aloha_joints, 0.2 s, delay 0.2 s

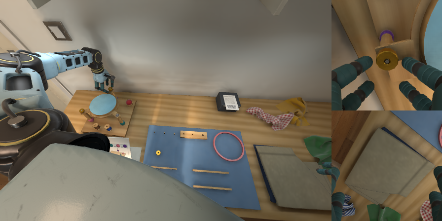R joints 86 94 -89 113 89 -87 -41, 377 -439 283, 0 0 -100, 50 87 0, 112, tips 19 -66 131, 19 66 131, -19 66 131, -19 -66 131. L joints 74 76 -102 62 95 -64 -7, 412 614 138, -1 7 -100, -99 -12 1, 35, tips 18 26 131, 19 -25 131, -19 -24 131, -19 25 131. Torso joints 812. Base. Head 29 57. Camera 113 35 718, 47 26 -84, 48 -88 0
[1.288, 1.329, -1.777, 1.086, 1.664, -1.110, -0.120, 0.31, 0.018, 0.026, 0.131, 0.019, -0.025, 0.131, -0.019, -0.024, 0.131, -0.019, 0.025, 0.131, 1.498, 1.644, -1.553, 1.972, 1.556, -1.513, -0.722, 1.00, 0.019, -0.066, 0.131, 0.019, 0.066, 0.131, -0.019, 0.066, 0.131, -0.019, -0.066, 0.131, 0.812, 0.000, 0.000, 0.000, 0.500, 1.000]

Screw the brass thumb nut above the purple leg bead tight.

[1.271, 1.325, -1.761, 1.085, 1.668, -1.140, 0.356, 0.30, 0.019, 0.024, 0.132, 0.019, -0.025, 0.131, -0.019, -0.025, 0.131, -0.019, 0.025, 0.132, 1.498, 1.639, -1.552, 1.970, 1.556, -1.514, -0.720, 1.00, 0.019, -0.066, 0.131, 0.019, 0.066, 0.131, -0.019, 0.066, 0.131, -0.019, -0.066, 0.131, 0.811, 0.000, 0.000, 0.000, 0.499, 0.998]
